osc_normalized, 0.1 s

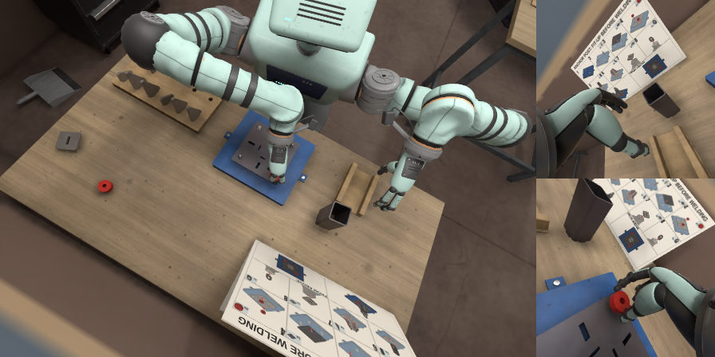R 463 40 63, 0 0 -100, 97 22 0, 9, tips -5 24 104, 29 55 106, 5 37 58. L 449 276 182, 0 0 -100, -99 -13 0, 68, tips 13 1 104, 17 -79 105, 3 -80 105. Base. Camera 696 20 690, -32 1 -95, -33 94 12

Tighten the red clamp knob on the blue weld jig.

[0.000, 0.000, 0.000, 0.000, 0.000, 0.000, 1.00, 0.009, 0.009, -0.006, -0.013, -0.016, -0.007, 0.000, 0.000, 0.000, 0.000, 0.000, 0.000, 0.000, 0.000, 0.000, -0.68, 0.000, 0.000, 0.000, 0.000, 0.000, 0.000, 0.000, 0.000, 0.000, 0.000, 0.000, 0.000]
